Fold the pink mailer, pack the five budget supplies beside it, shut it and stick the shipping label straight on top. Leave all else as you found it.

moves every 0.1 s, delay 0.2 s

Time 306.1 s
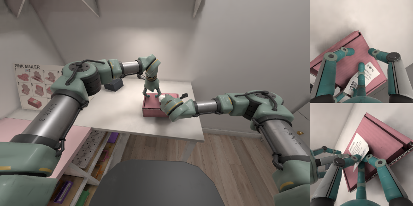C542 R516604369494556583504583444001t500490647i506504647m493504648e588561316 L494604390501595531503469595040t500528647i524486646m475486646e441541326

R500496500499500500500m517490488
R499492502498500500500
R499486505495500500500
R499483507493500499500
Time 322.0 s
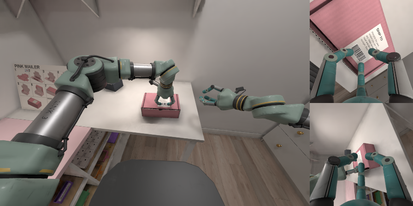C542 R564583359455541579499588453023t500481646i517510646m483510647e639553262 L513602371502595530507470595042t500528647i524483647m474484647e447537325

L492476499i501502499m501501499
L496489499
hold
hold
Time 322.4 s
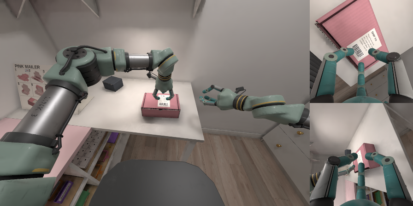C542 R564583359455541579499589453023t500481646i517510646m483510647e639553262 L510592371502595530507469595041t500528647i524485647m476485647e445530324

hold
Rt500495500i504502500m496502500 L481487500t500504500i503498500m496498500
Rt500487500i511507500m489506500 L463475502t500513500i511494500m489494500
Rt500479500i518510500m482510500 L446465504t500521500i518490500m482490500
Rt500475500i522513500m478513500 L440465504t500525500i522487500m478488500
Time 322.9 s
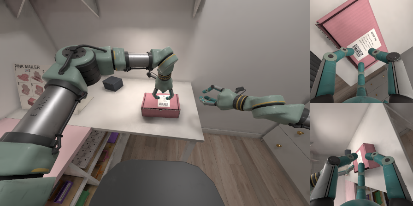C542 R564583359455541579499588453024t500480646i517510646m482510647e639553262 L510591371502595530508470595042t500529647i525485646m475485646e444530324

Rt500473500i524514500m476514500 L437470505t500519500i518490500m482490500
Rt500480500i519511500m481511500 L435475506
L437480505
Rm495503499 L443484504
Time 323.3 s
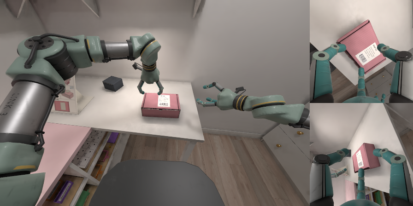C542 R564583359455541579499589453075t500453647i539523647m461522647e640553262 L491581373502595531507469595091t500554647i546473647m454474647e428523320

L456488502
L470492501
L484495500
hold
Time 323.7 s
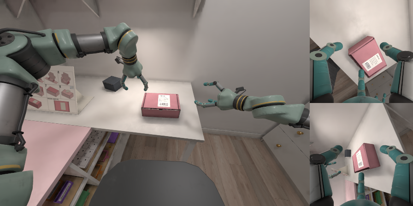C542 R564583359455541579499588453101t500441647i551529647m449529647e640553262 L472575374502595531507469595100t500558647i551471647m450471647e414521315

hold
hold
hold
hold
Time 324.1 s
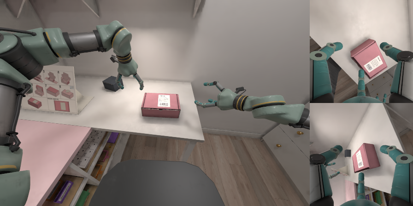C542 R564583359455541579499588453101t500441647i551529647m449529646e640553262 L468574375502595530507470595101t500558647i551471646m449471647e411521314

hold
hold
hold
hold
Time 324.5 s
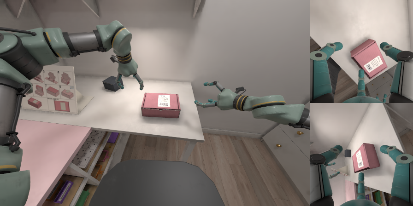C542 R564583359455541579499588453101t500441647i551529647m449529646e640553262 L468574375502595530507470595101t500558647i551471646m449471647e411520314

hold
hold
hold
hold
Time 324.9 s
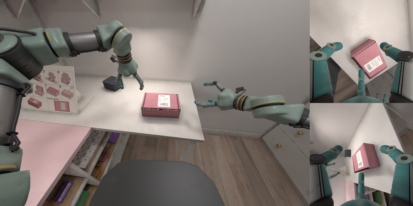C542 R564583359455541579499588453101t500441647i551529647m449529646e640553262 L468574375502595530507470595101t500558647i551471646m449471647e411520314

done
